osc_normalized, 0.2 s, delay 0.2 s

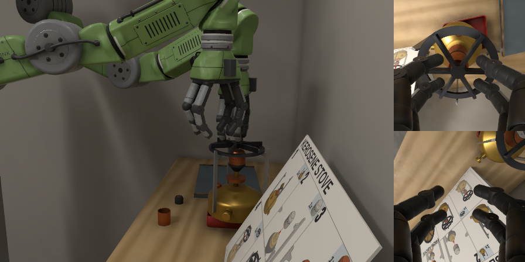R 589 -140 275, 0 0 -100, 80 61 0, 37, tips 19 -27 147, 18 26 147, -18 26 146, -18 -26 146. L 627 16 229, 0 0 -100, 23 97 0, 41, tips 18 29 146, 18 -28 146, -18 -28 147, -18 28 147. Base. Camera 622 -833 427, -9 97 -22, 99 10 2

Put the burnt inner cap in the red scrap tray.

[0.000, 0.000, 0.000, 0.000, 0.000, 0.000, 0.41, 0.000, 0.000, 0.000, 0.000, 0.000, 0.000, 0.000, 0.000, 0.000, 0.000, 0.000, 0.000, -0.196, 0.131, -0.006, -0.002, 0.012, -0.080, 0.35, 0.000, 0.000, 0.000, 0.000, 0.000, 0.000, 0.000, 0.000, 0.000, 0.000, 0.000, 0.000, 0.000, 0.000, 0.000]
